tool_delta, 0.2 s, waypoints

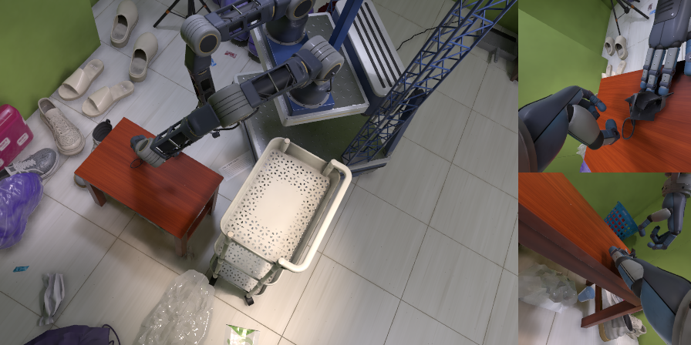R -72 1524 771, -18 97 -18, -77 -25 -59, 26, tips 46 87 62, 23 121 82, 4 132 82, -15 123 81. L -200 1421 695, -16 99 -7, 42 0 -91, 10, tips 14 -23 91, 14 -56 91, 5 -36 62, -8 -34 55. Camera 1842, 14 90 41, 99 -16 0

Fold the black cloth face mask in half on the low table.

R501497505501500500497t500500500i500500499m499495505r500499501 L500500500500500500501t500500500i500500500m500500500r500500500
